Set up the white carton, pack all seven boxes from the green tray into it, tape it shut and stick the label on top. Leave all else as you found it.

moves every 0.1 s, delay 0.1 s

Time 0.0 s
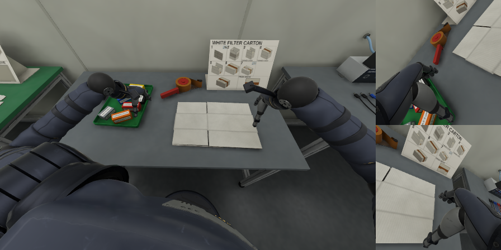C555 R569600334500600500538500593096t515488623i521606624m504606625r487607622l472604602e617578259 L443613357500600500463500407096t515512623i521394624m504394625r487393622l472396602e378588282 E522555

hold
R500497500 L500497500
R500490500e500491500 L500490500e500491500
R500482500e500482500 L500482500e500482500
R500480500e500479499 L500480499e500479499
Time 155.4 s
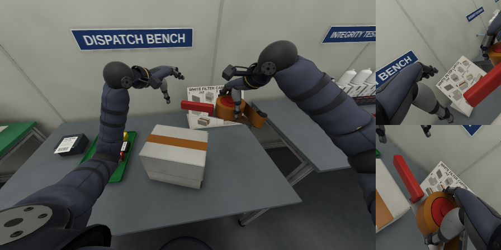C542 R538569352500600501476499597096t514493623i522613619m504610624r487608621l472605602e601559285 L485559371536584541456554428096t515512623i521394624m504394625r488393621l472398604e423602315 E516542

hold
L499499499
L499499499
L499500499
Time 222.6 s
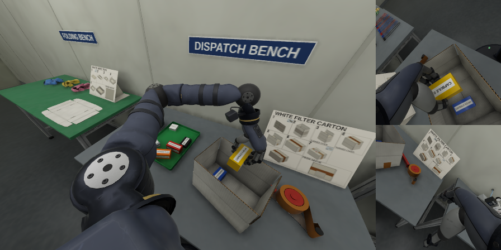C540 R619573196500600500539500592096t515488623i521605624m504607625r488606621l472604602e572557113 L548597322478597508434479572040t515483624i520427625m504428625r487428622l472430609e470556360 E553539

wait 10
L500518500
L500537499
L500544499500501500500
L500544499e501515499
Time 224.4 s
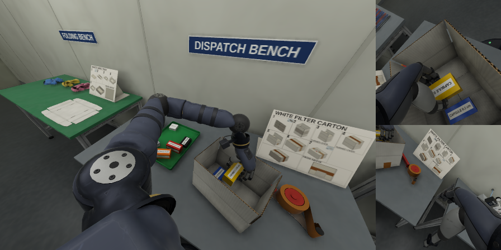C540 R619573196500600500539500592096t515488623i521605624m504607625r488606621l472604602e572557113 L548629321478597509436479574040t515483624i520427625m504428625r487428622l472430609e470567359 E553539

L499543498500501500500
L500542499500501499500
L500537500
L500530499
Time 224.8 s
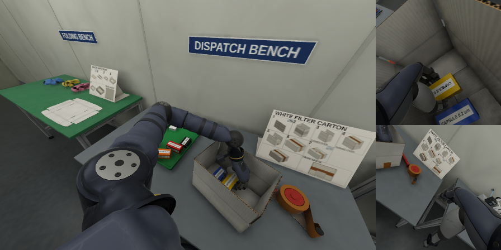C540 R619573196500600500539500592096t515488623i521605624m504607625r488606621l472604602e572557113 L548648321479597509437479575040t515483624i520427625m504428625r487428622l472430609e472575358 E553539

L500521499
L500513500
L500506500
hold
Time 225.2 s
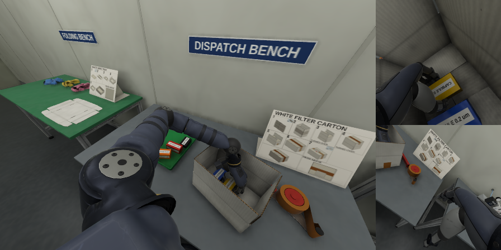C540 R619573196500600500539500592096t515488623i521605624m504607625r488606621l472604602e572557113 L548655321479597509437479575040t515483624i520427625m504428625r487428622l472430609e473578357 E553539

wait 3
L499499500
Lt499479496i501511498r501505498
hold
L500499500
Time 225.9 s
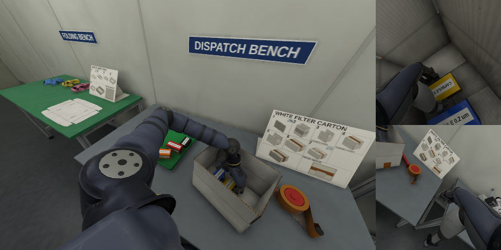C540 R619573196500600500539500592096t515488623i521605624m504607625r488606621l472604602e572557113 L548655321479597509437479575040t515483624i521428626m504428625r488429622l472430609e473578357 E553539

hold
Lr500504499
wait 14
Lt499484497i499508498m500505498r500503500
Lt500495500i500503500m500502500r500501500
Lt500501500i500499500m500499500r500499500l500499500
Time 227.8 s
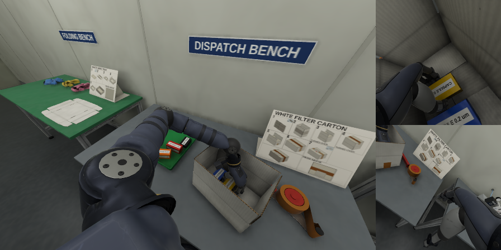C540 R619573196500600500539500592096t515488623i521605624m504607625r488606621l472604602e572557113 L548654321479597509437479575041t515484624i521427626m504427625r487428622l472430609e473578357 E553539

Lt500502500i501498500m500498500r500498500l500497500
Lt500502500i500497500m500497500r500497500l500496500
Lt500503500i500496500m500496500r500496500l500495500
Lt500505500i500492500m500493500r500491500l501490500
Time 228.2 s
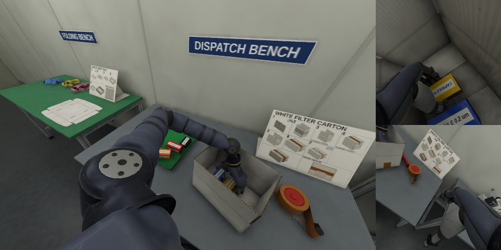C540 R619573196500600500539500592096t515488623i521605624m504607625r488606621l472604602e572557113 L548654321479597509437479575048t515487625i521424626m504424625r487425622l472426609e473578357 E553539

Lt500503500i500494500
Lt500501500l500494500
Lt500499500l499496500
L499497500
